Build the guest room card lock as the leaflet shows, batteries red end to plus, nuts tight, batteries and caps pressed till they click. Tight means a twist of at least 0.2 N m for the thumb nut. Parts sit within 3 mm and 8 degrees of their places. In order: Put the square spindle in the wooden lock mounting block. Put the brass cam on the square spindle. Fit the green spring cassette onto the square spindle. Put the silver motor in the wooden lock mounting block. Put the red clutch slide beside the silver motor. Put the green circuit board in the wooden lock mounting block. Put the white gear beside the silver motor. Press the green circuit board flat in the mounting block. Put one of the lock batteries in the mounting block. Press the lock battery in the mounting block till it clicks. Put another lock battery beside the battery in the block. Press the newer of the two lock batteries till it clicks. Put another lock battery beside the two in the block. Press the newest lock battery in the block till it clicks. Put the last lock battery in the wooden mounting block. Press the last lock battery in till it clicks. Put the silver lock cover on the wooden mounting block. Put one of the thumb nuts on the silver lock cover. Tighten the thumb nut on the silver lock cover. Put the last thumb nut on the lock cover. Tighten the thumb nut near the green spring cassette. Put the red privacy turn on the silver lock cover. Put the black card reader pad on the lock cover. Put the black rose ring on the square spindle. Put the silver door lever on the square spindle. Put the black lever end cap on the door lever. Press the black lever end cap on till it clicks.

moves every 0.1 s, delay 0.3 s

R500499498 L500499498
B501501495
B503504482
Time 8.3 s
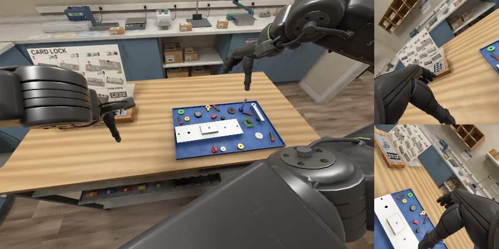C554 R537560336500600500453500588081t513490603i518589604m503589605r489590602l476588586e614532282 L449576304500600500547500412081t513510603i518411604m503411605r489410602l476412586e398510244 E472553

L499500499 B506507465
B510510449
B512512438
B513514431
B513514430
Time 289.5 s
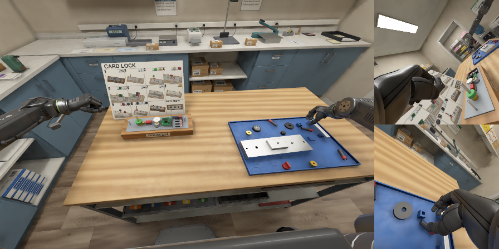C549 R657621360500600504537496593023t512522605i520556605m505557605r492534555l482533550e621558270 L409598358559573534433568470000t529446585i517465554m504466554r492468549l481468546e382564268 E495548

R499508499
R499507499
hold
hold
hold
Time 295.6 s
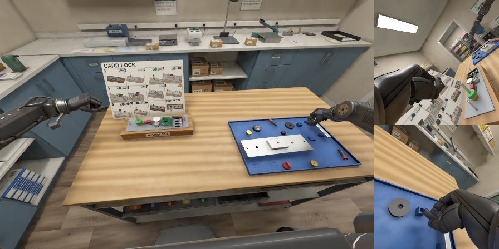C549 R656622360502600505540495592010t512528604i519551605m505551605r492533549l482533544e621557271 L409597358559573534433568470000t529446585i517465554m504466554r492468549l481468546e381564268 E495548

R433495502502495500500
R432496501503494500500
R431495501503494500500
R431494502503493500500e497496506
R431495503503493500500e495495512
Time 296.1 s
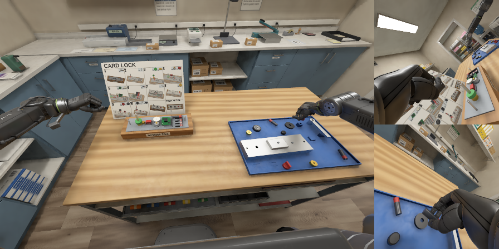C549 R635615362502600507536493593010t512528604i519551605m505551605r492533549l482533544e624554264 L409597358559573534433568470000t529446585i517465554m504466554r492468549l481468546e382564268 E495548

R431496503502493500500
R431496502502494500500t499509497r500501499l500501499
R432496501502494500500
R431496500503494500500
R432497500503494500500e486495527
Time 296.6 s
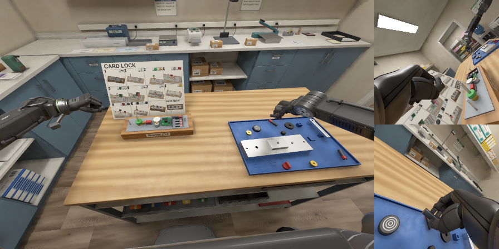C549 R607614363502599511528489595010t512528604i519551605m505551605r492533549l482533544e623553266 L409598358559573534433568470000t529446585i517465554m504466554r492468549l481468546e382564269 E495548

R432497501503494500500e483494530
R432496502502494500500r500501499l500501500e480494533
R432495501502494500500e477496535
R432494501502494500500e474497536
R431496501503494500500e470496537
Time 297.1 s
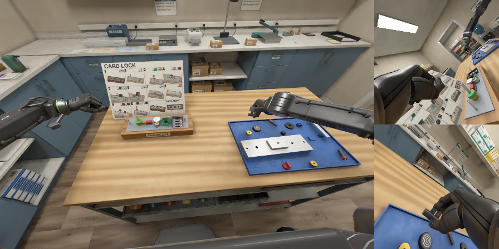C549 R580612364502599515520485597010t511528604i519551605m505551605r492534548l482534543e619552275 L409597358559573534433568470000t529446585i517465554m504466554r492468549l481468546e382564268 E495548

R432498501503493500500e467498537
R432499501503493500500e465499536
R433497501503494500500e462499535
R434497500503494500500e458499534
R434496500503494500500
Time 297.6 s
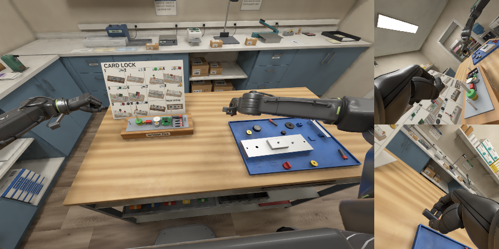C549 R552611366502598518511482598010t511528604i519551605m505551605r492535547l482535543e609550289 L409597358559573534433568470000t529446585i517465554m504466554r492468549l481468546e382564268 E495548

R434495501503494500500
R433493501503494500500
R432493500503494500500e448500526
R434496500503494500500e449500522
R440500500503494500500e452503518
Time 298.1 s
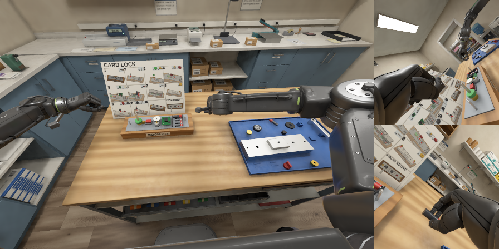C549 R525609367500598522503478597010t511528604i519551605m505551605r492535547l482535543e593549302 L409597358559573534433568470000t529446585i517465554m504466554r492468549l481468546e382564268 E495548

R446505501503494501500e456508514
R449506501503495501500e458510511
R456509500503496501500e459511509
R465513500
R478517499
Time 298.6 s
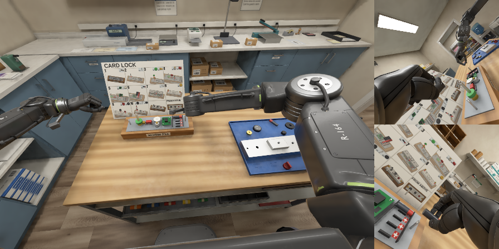C549 R500610367499597526495474597010t511528604i519551605m505551605r492535547l482535543e573551311 L409598358559573534433568470000t529446585i517465554m504466554r492468549l481468546e382564268 E495548

R489519499
R497517499
R500513499
R501508499
hold
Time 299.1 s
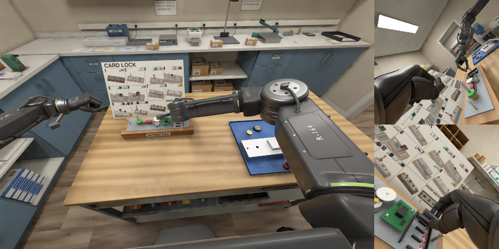C549 R488615368498596527493473596010t511528604i519551605m505551605r492535547l482535543e561555314 L409597358559573534433568470000t529446585i517465554m504466554r492468549l481468546e382564268 E495548

hold
hold
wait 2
Rt502509497i500497499m500494497r499501500
R503499499
hold
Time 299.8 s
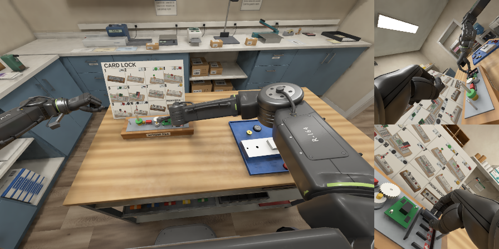C549 R487618368498596528493472596010t511528604i519551605m505551605r492535547l482535543e560558314 L409597358559573534433568470000t529446585i517465554m504466554r492468549l481468546e382564268 E495548

hold
hold
hold
R501501499
R501503499
R502503499
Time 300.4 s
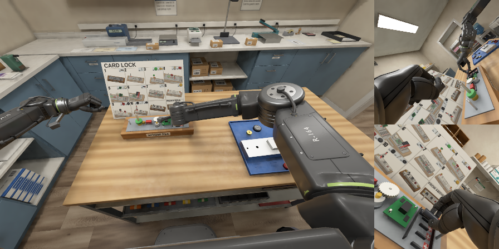C549 R488618368498596528493472596010t512528604i520551605m505550605r491536547l482535543e560558314 L409597358559573534433568470000t529446585i517465554m504466554r492468549l481468546e382564268 E495548

R502502499
Rt500509498
R501500499
hold
hold
